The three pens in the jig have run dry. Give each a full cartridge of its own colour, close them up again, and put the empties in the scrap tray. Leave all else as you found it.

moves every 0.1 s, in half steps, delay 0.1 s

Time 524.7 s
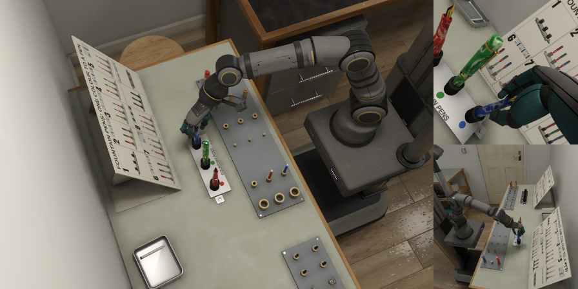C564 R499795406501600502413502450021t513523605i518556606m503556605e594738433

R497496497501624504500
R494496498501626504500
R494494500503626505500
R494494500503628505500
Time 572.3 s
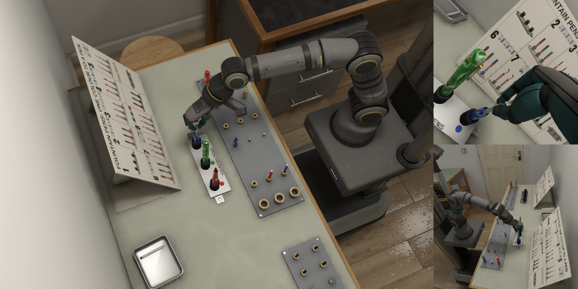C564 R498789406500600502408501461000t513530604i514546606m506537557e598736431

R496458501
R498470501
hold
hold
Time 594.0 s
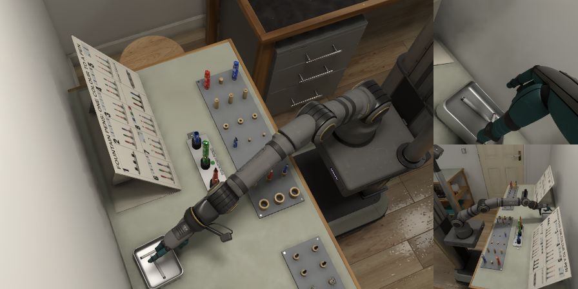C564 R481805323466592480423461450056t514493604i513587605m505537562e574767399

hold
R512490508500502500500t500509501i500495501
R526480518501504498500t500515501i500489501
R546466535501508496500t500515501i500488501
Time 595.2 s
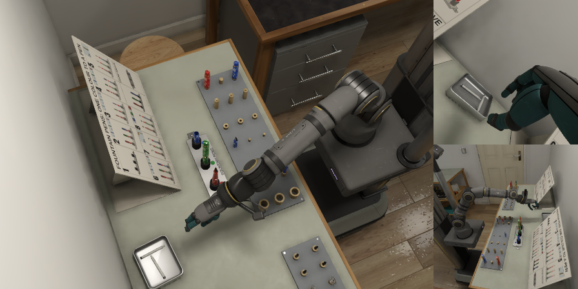C564 R501790338468594485416465460019t513517605i513562605m505537562e596742408

R579472562511506476500t500504499i500495499m500500499
R583482565513502471500t500501500i500499500m500500501
R585486566514500469500t500504499i500496499m500500499
R585490566514500469500t500500501i500501501m500500501
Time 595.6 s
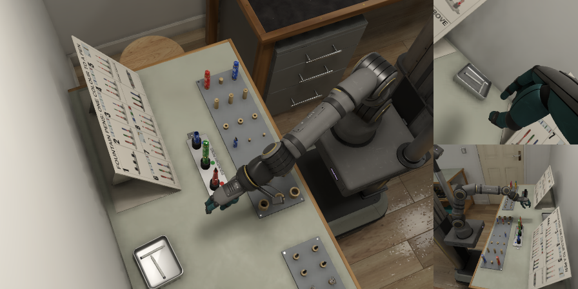C564 R514785347477597491411475462013t513521604i513557605m505536561e605736416

R585494564514500469500t500502500i500498500
R585498564512500474500t499499500i499501500
R588502562
R586506562505500489500
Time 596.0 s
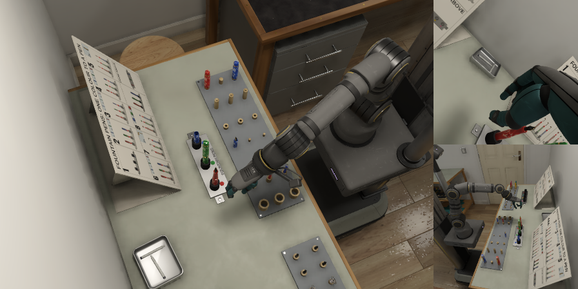C564 R528784358492600497408491462012t513522604i513557605m505536562e612732424

R584510561504500493500t500499500
R581514564504500493500
R580516566504498493500
R581516571
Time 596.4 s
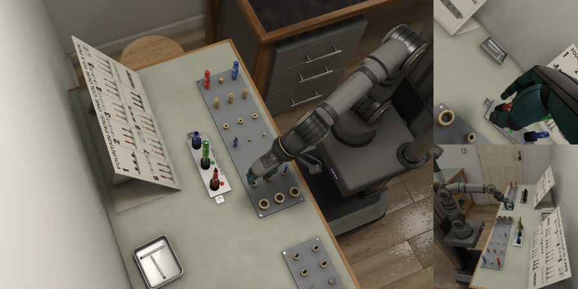C564 R541786367496600499408496461014t512521604i512558605m505536562e623731434

R581518571502500492500
R576526565
R568534558502500494500
R552542543
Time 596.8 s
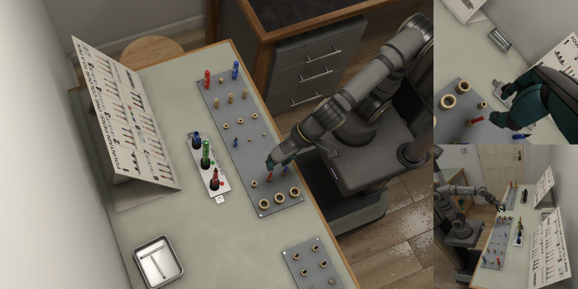C564 R554788378499600500408499461014t512521604i512558605m505536562e635733444

R535546529503500497500
R519542518
R510534509
R505522506
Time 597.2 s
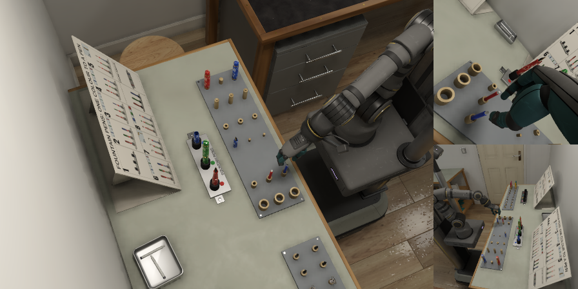C564 R561795384500600501408501461014t512521604i512558605m505536562e641736449

hold
hold
hold
hold
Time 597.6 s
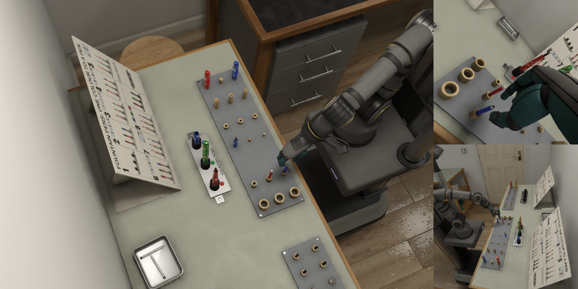C564 R562798385501600502408501461014t512521604i512558605m505536562e642736449

hold
hold
hold
R496500499
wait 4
R498504499
R498508499t501505499i501496499m500500499
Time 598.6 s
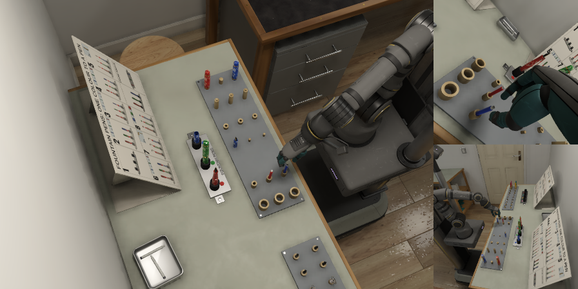C564 R562798385501600502408501461014t512521604i512558605m505536562e641736448

R498516499t500501500i500499500m500500501
R498520499t500501500m500500501
R498524501t500503500i500498500m500500498
R498526501t500500501i500500501m500501500
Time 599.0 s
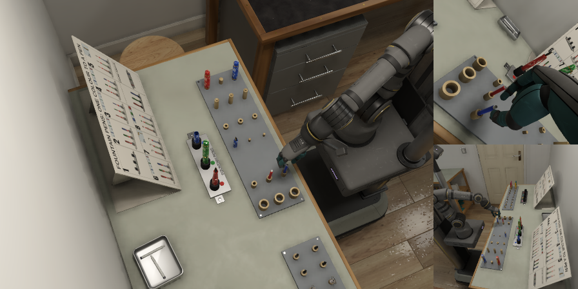C564 R562800384501600502408501461011t513523604i513557605m505536562e641735448

R498524501t500501500i500499500
R498520501t500498500i500501500m500500501
R498512499t500499500
R500508500
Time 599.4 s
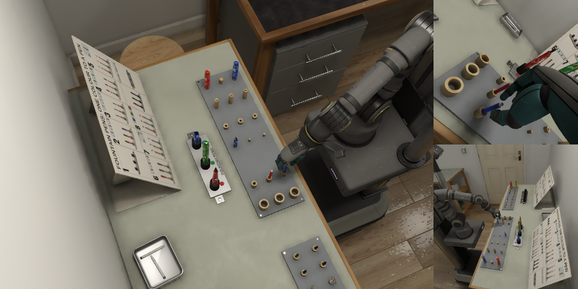C564 R562804385501600502408501461010t513523604i513556605m505537562e640735447

R500506500
hold
hold
hold
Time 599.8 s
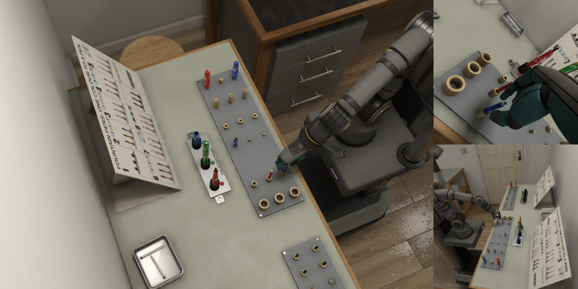C564 R562805385501600502408501461011t513522604i513557605m505537562e640735447

hold
Rt500505500i500496500
hold
hold
Rt500504500i500496500
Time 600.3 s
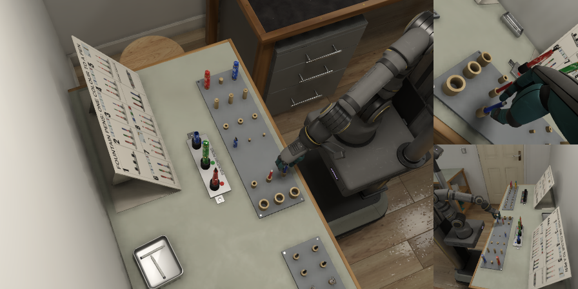C564 R562805385501600502408501461006t513526604i513553605m505536562e640735447

Rt500504500i500496500
Rt500504500i500496500
Rt500504500i501496500
Rt500504500i501496500
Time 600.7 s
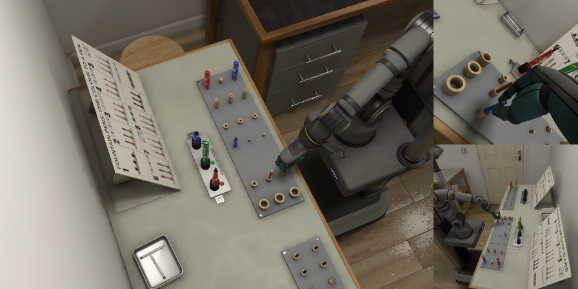C564 R562805385501600502408501461000t513530604i513549605m505536562e640735447

Rt500501500i500499500
Rt500504498i500496498m500500499
Rt500505498i500495498m500500497
Rt501506498i501494498
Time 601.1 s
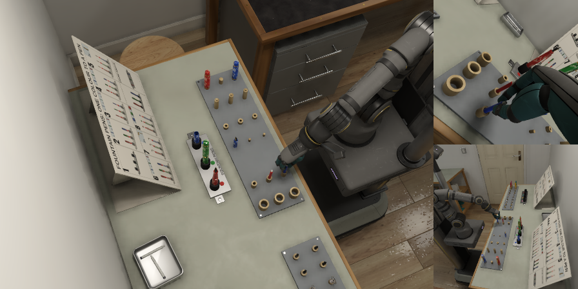C564 R562805385501600502408501461000t513531604i513548605m505537561e640735447

Rm500500497
Rm500500497
hold
Rm500500498
hold
R498498501
R498494499
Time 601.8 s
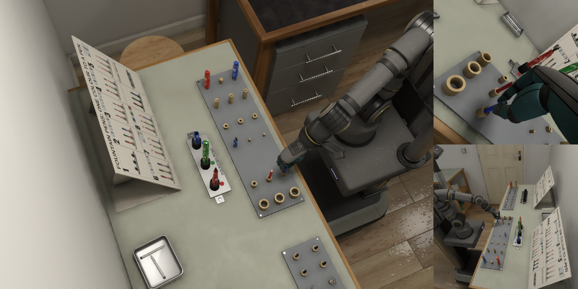C564 R562805385501600502408501461000t513532604i514547605m505537556e640735447

R498490499
R500482500
R500476500
R500470500
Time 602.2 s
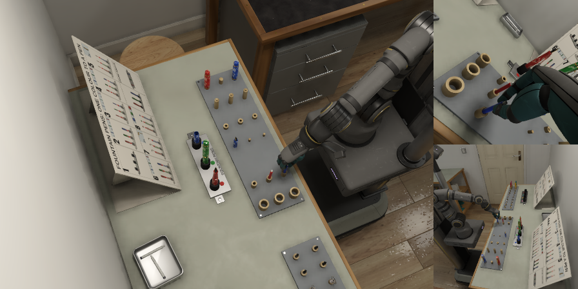C564 R562803384501600502408501461000t513532604i514547605m505537556e641735447

R498464499t500504499i500497499
R496460499
R486456506m500500501
R471452518
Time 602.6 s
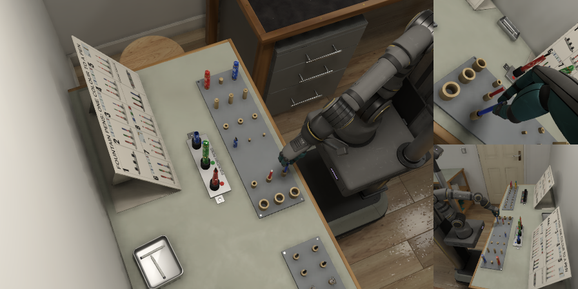C564 R562798384501600502408501461000t513532604i513548605m505537556e641736448

R453452536
R442456551
R434460559
R431462561
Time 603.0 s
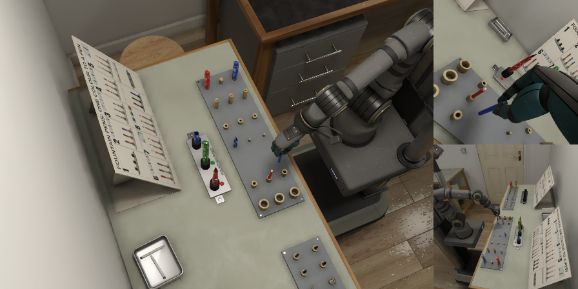C564 R555791390501600502408501461000t513532604i513548605m505537557e640735449

R426468557
R420474549
R416480541t501505499i501495499
R411484538t501506499m500500499
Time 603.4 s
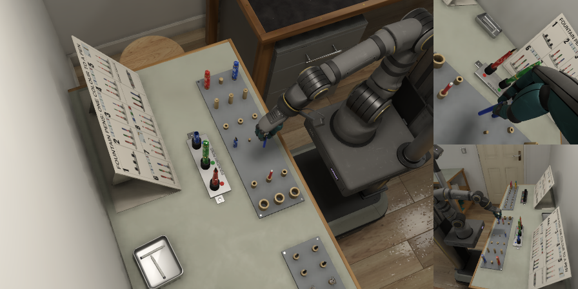C564 R544785398501600501408502461000t513532604i513548605m505537557e636734448

R410486535t501506498
R408486535
R408488533
R407490532
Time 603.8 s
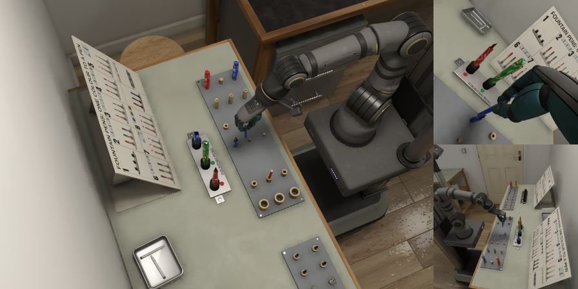C564 R530783404501600502408502461000t513533604i514548606m505537556e627732443

R408492528
R406496528
R403500516
R402504499
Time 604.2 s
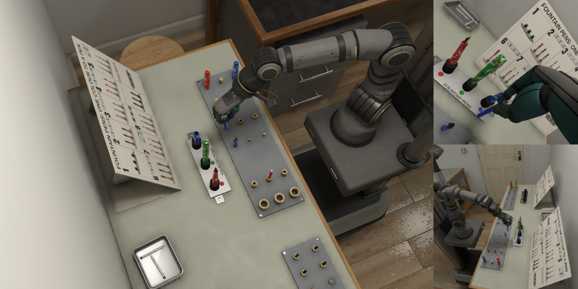C564 R516782408501600502408502461000t513533604i514548606m505537556e616731434

R409506489
R423506485
R441506488
R457504491
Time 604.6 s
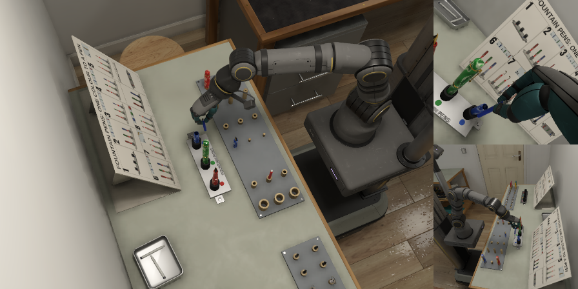C564 R502783407501600502408502461000t513533604i514548606m505537556e603734424

R473502494t500503499
hold
Rt501503499
Ri500496498m500500501
